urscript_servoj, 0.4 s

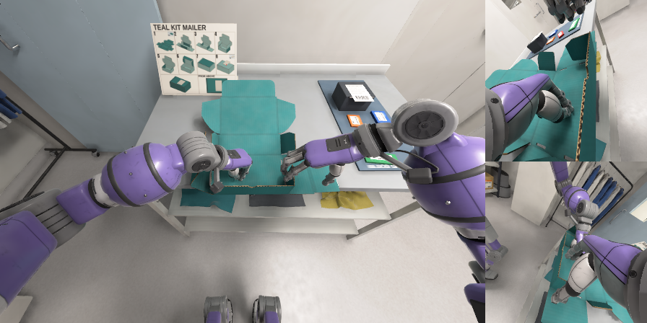R joints 38 46 -10 125 86 -87 -39, 365 -157 953, 2 10 -100, 14 99 10, 84, tips 15 -1 125, 21 96 127, 4 100 125, -12 100 122. L joints 63 35 -64 111 42 -60 9, 440 11 836, 5 3 -100, -56 83 0, 0, tips 15 -44 123, 23 -46 124, 5 -45 122, -10 -43 55. Torso joints 452. Base. Head 0 54. Camera 149 0 1327, 58 0 -81, 0 -100 0
servoj([0.6594, 0.8097, -0.1772, 2.1870, 1.5012, -1.5122, -0.6832]) # right
rq_move(33) # right
set_thumb([0.015, -0.001, 0.125]) # right
set_index([0.021, 0.096, 0.127]) # right
set_middle([0.004, 0.100, 0.125]) # right
set_ring([-0.012, 0.100, 0.122]) # right
servoj([1.1030, 0.6130, -1.1214, 1.9426, 0.7288, -1.0524, 0.1623]) # left
rq_move(255) # left
set_thumb([0.015, -0.044, 0.123]) # left
set_index([0.023, -0.046, 0.124]) # left
set_middle([0.005, -0.045, 0.122]) # left
set_ring([-0.010, -0.043, 0.055]) # left
set_torso([0.452])
set_base([0.000, 0.000, 0.0000])
set_head([0.0007, 0.9507])

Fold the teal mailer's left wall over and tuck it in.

servoj([1.0290, 0.7368, -0.3347, 1.8081, 1.5163, -1.6731, -0.8398]) # right
rq_move(105) # right
set_thumb([0.015, 0.011, 0.125]) # right
set_index([0.021, 0.081, 0.125]) # right
set_middle([0.004, 0.084, 0.125]) # right
set_ring([-0.012, 0.082, 0.122]) # right
servoj([1.0969, 0.6108, -1.1266, 1.9290, 0.7245, -1.0446, 0.1580]) # left
set_thumb([0.020, -0.073, 0.108]) # left
set_index([0.019, -0.034, 0.118]) # left
set_middle([0.004, -0.036, 0.116]) # left
set_ring([-0.011, -0.043, 0.056]) # left
set_base([0.000, 0.000, -0.0001])
set_head([0.0029, 0.9501])
